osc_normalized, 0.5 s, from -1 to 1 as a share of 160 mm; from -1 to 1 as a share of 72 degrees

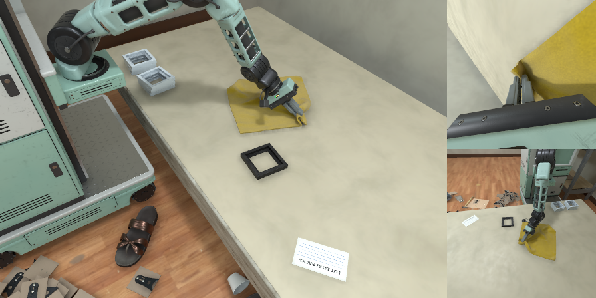R 802 -474 31, 48 -56 -68, -45 51 -73, 5. Camera 101 -1101 781, 37 59 -72, 85 -53 0

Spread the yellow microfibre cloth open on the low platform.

[0.059, -0.070, -0.015, 0.022, 0.015, -0.001, 0.53]
